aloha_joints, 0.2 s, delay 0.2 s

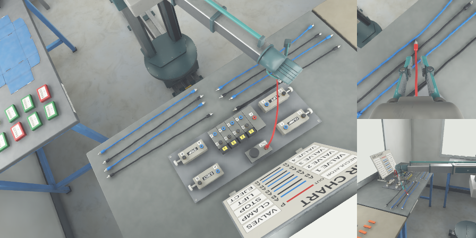R joints -12 88 208 208 30 -110 56, 801 268 55, -46 38 -80, 64 77 0, 21. Torso joints 630. Base. Camera 1158 -243 1066, -36 1 -93, 51 84 -19
[-0.208, 1.533, 0.208, 0.208, 0.524, -1.923, 0.984, 0.22, 0.630, 0.000, 0.000, 0.000]

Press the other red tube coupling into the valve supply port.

[-0.251, 1.533, 0.192, 0.192, 0.454, -1.836, 1.021, 0.22, 0.630, 0.000, 0.000, 0.000]
